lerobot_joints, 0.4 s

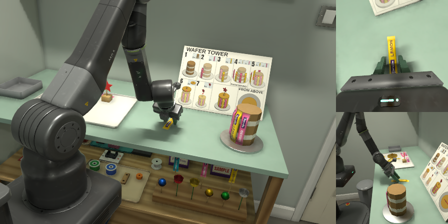R joints 5 51 106 -28 -13 24, 607 -80 19, 57 6 -82, 2 -100 -6, 36. Torso joints 430. Base. Camera -304 -429 561, 82 33 -46, 41 -91 9
{"j1.pos": 4.9, "j2.pos": 50.7, "j3.pos": 106.3, "j4.pos": -28.1, "j5.pos": -13.3, "j6.pos": 24.4, "grip.pos": 32, "t1.pos": 429.8, "forward.pos": 0.0, "left.pos": 0.0, "turn_left.pos": 0.0}

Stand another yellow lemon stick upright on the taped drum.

{"j1.pos": 4.9, "j2.pos": 50.7, "j3.pos": 106.2, "j4.pos": -28.1, "j5.pos": -13.2, "j6.pos": 24.4, "grip.pos": 17, "t1.pos": 429.8, "forward.pos": 0.0, "left.pos": 0.0, "turn_left.pos": 0.0}
